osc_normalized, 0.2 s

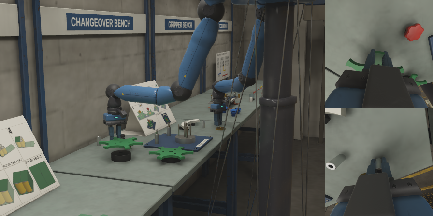R 512 -383 18, 0 0 -100, 2 -100 0, 19. L 473 435 76, 0 0 -100, -36 -93 0, 24. Base. Camera -1119 1676 571, 71 -69 -17, -70 -71 -1

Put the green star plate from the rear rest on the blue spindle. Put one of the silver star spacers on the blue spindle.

[0.000, 0.000, 0.000, 0.000, 0.000, 0.000, 1.00, 0.000, -0.002, 0.108, 0.000, 0.000, 0.000, 1.00, 0.000, 0.000, 0.000]
